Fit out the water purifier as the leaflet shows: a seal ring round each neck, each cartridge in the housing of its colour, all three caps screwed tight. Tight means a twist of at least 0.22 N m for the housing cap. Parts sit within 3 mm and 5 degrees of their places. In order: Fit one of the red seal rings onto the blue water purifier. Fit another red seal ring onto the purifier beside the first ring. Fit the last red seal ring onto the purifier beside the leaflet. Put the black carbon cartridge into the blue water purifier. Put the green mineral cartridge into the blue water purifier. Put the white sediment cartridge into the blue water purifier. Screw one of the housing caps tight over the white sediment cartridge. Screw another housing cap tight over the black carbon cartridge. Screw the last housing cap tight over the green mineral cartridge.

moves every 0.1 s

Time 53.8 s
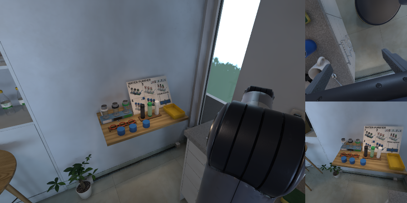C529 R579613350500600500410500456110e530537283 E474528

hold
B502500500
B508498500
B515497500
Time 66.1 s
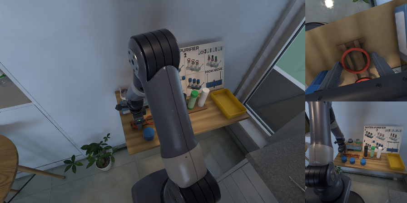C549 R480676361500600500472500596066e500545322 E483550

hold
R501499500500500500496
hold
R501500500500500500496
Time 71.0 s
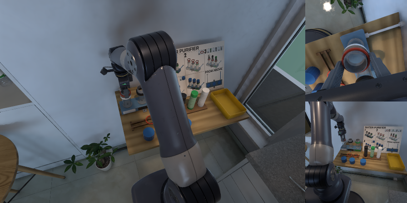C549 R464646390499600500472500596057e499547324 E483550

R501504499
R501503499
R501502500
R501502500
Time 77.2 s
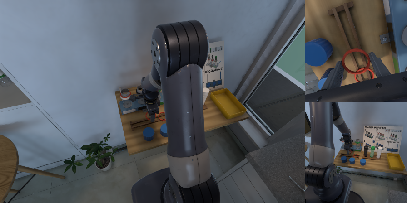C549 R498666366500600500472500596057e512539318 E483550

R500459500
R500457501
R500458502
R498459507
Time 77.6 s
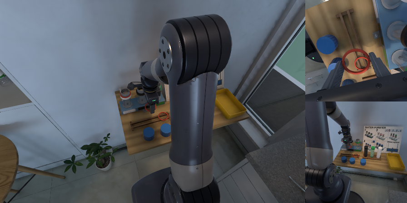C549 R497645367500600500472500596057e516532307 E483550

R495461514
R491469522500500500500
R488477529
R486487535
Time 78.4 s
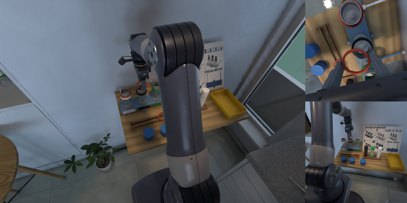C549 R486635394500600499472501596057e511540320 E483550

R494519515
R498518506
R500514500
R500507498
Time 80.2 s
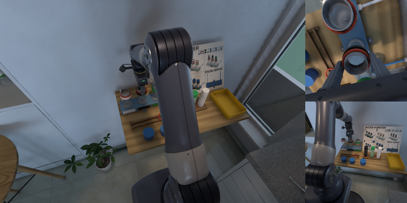C549 R485647396499600500472500596057e508546327 E483550

R501500499
hold
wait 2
R500500500500500500517
hold
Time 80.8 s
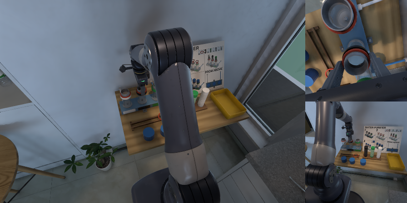C549 R485647397500600500472500596061e508546327 E483550

R501500499
hold
hold
hold
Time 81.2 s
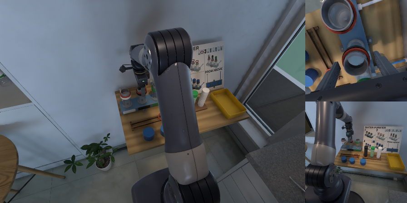C549 R485647397500600500472500596074e508546327 E483550

R501492499
R501483499
R502474498
R505470495
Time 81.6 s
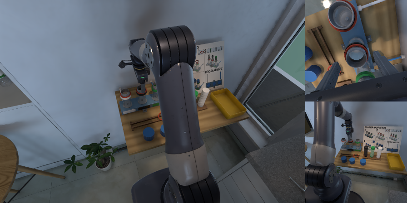C549 R485641396500600500472500596074e509544325 E483550

R516474487
R527483479
R532492475
R533499474
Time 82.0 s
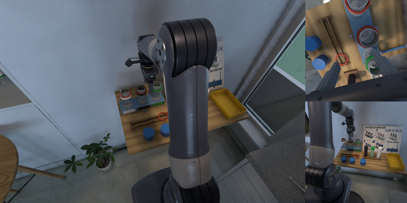C549 R495633389499600500472500596074e515537315 E483550

R534503473
R534506473
R532511474500500500500
R529517477
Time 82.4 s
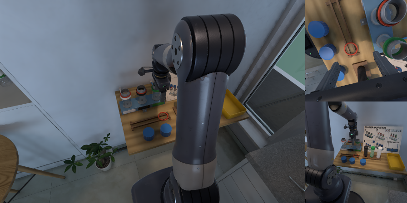C549 R510637376499600500472499596074e521532307 E483550

R523527482
R514535489
R507540494
R503542498
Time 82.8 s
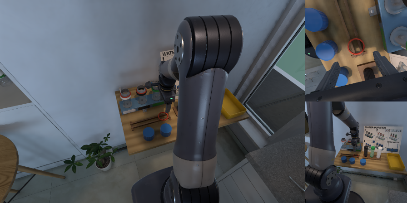C549 R516653372499600500472500596074e523533311 E483550

R500543499
R499541500
R500536499
R501530499
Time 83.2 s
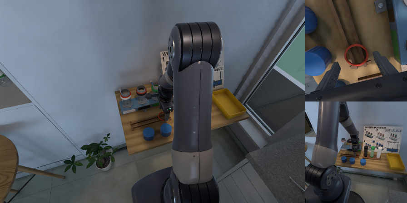C549 R516671371499600500472500596074e521541323 E483550

R501522500
R501515500
R500507500
R500501499
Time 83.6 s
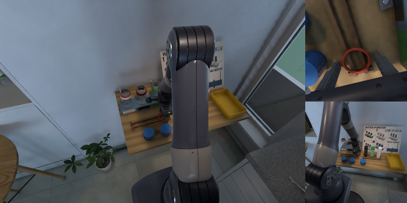C549 R516676372499600500472500596074e521545328 E483550

hold
hold
R501499500500500500496
hold
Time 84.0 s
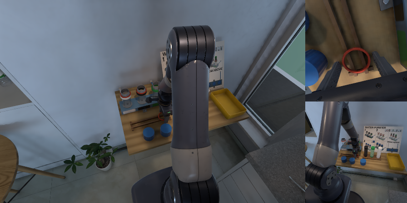C549 R516676372499600500472500596070e521545328 E483550

R500500499500500500496
R500500499
R500500499500500500496
hold
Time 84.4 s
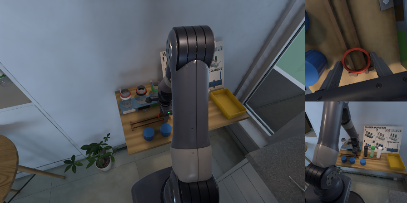C549 R516676372499600500472500596062e521545328 E483550

R500499500500500500496
hold
R501499499500500500496
R501500499
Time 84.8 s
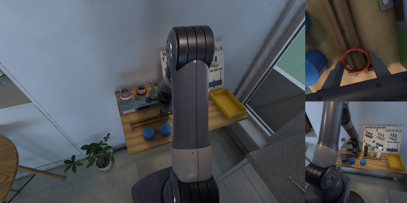C549 R516676372499600500472500596058e521545328 E483550

hold
hold
R500492500
R500484501
R500475501
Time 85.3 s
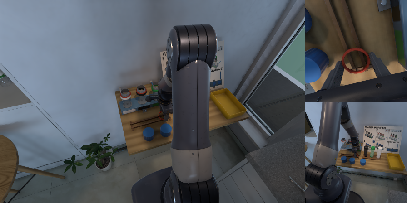C549 R516673372499600500472500596057e521543326 E483550

R500469500
R499463500
R499459501
R500458501
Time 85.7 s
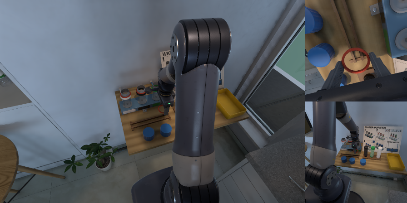C549 R515659372499600500472500596057e522536316 E483550

R500458503
R498458507
R496462512
R494468521
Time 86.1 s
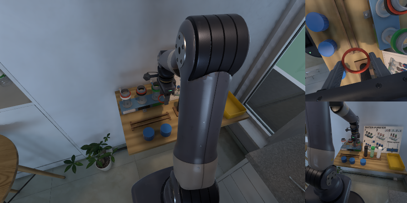C549 R514639376499600500472500596057e523532307 E483550

R492476530
R490487536
R489496538
R488502539
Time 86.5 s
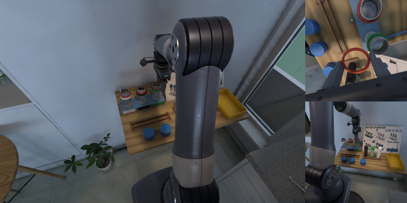C549 R511632388500600499472500596057e521536316 E483550

R489506537
R492514526
R496519515
R499518506
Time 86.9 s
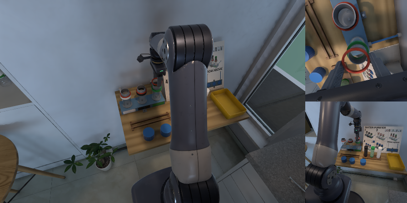C549 R506638403500600499472501596057e518544327 E483550

R500514501
R500507499
hold
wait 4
R501499498
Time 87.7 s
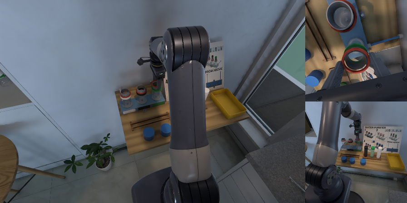C549 R506642403499600500472500596057e518545329 E483550

hold
hold
hold
R500500500
R501502500
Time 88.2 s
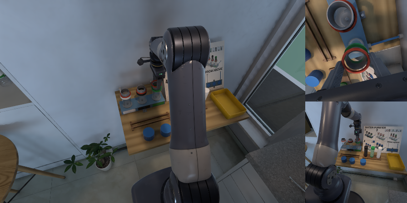C549 R506642403499600500472500596057e518545328 E483550

R501503500
R501504500
R501506500
R501506500
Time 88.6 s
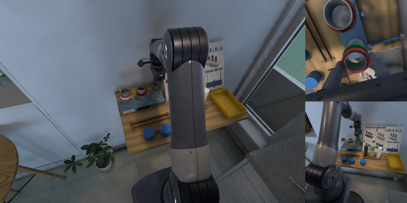C549 R506645404499600500472500596057e518546330 E483550

R501505499
R500505499
R500504499
R501502499
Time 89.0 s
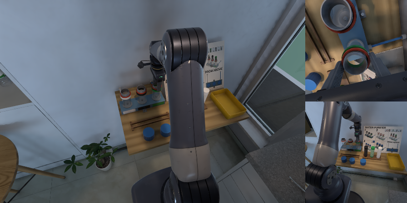C549 R506647404499600500472500596057e518547330 E483550

hold
hold
hold
R500499499500501500517
hold
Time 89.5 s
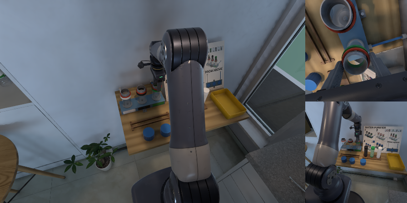C549 R506647403499600500473500596063e518547330 E483550

hold
hold
hold
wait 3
R501492499
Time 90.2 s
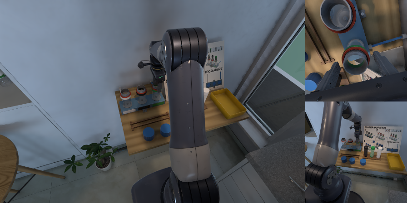C549 R506647403499600500473500596074e518547330 E483550

R501484499
R502475499
R504468498500500500496
R515469491
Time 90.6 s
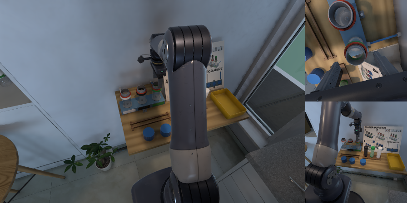C549 R507639403499600500473500596074e519544327 E483550

R527476485500500500496
R534487480
R537495478500500500496
R538498477
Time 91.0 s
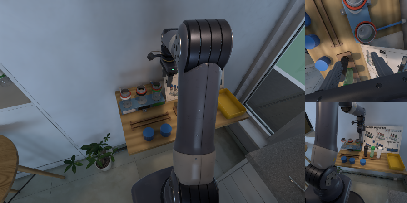C549 R521631395499600500473500596064e525537318 E483550

R537499477500500500496
R537502477
R535506478
R527512483
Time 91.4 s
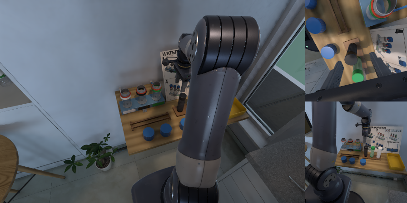C549 R536632386499600500473500596060e530533311 E483550

R516518490
R507519495
R502515498500499500497
R500508500500499500497
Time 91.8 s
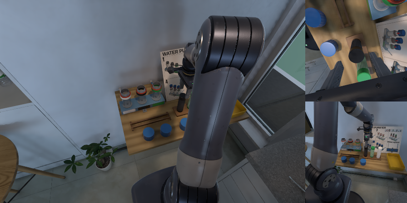C549 R541639383499600500472500596060e532534313 E483550

R500502500
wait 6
R500500500
hold
hold
hold
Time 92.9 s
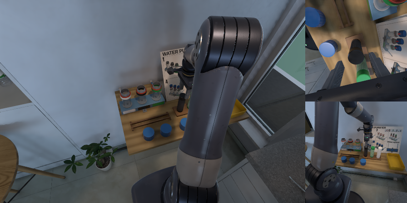C549 R541640383499600500472500596057e532535313 E483550

R500509499
R501518499500501499500
R501520499
R500517499
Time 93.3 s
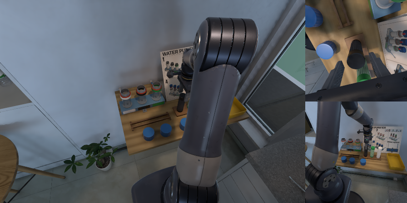C549 R541646383500600500473500596057e532536316 E483550

R500510500
hold
hold
hold
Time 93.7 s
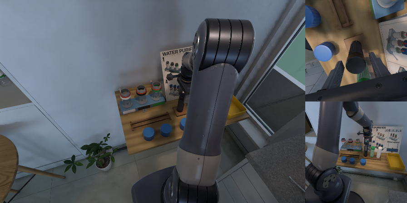C549 R541649383500600500472500596057e533537318 E483550

R501499499500500500493
hold
R500499499500500500493
hold
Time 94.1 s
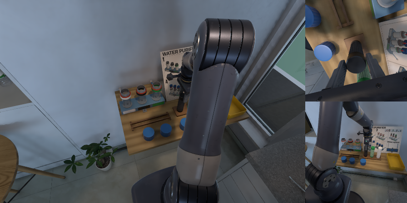C549 R541649383500600500472500596045e533537318 E483550

R500500500500500500493
hold
R500500499500500500493
hold
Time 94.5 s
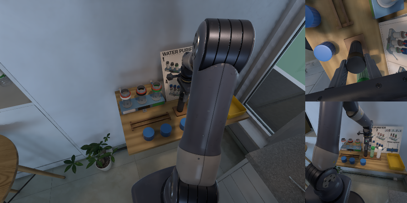C549 R541649383500600500472500596038e533537318 E483550

hold
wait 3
R501492499
R501484499
R501474499
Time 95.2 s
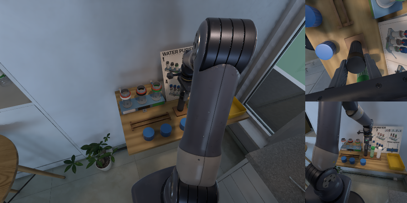C549 R541646383500600500472500596037e532536316 E483550

R501466500
R501461500
R500458500
R500457499
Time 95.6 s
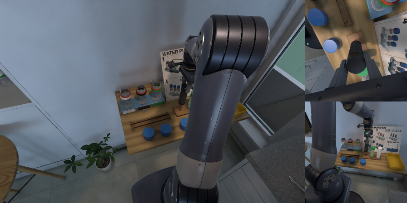C549 R541632383500600500472500596037e532532308 E483550

R500456499
R498456500
R494457501
R485462503
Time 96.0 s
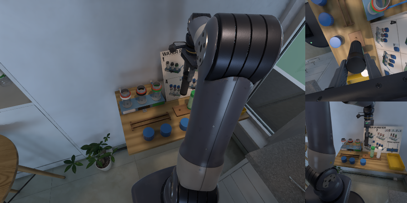C549 R540612383500600500473500596037e530530302 E483550

R475469505
R466480507
R461490509
R459497510
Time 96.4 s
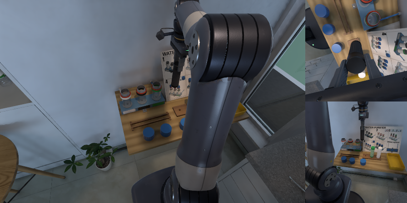C549 R526601387500600499473501596037e526530303 E483550

R458499510
R458501509
R459500509
R458500509501499501500
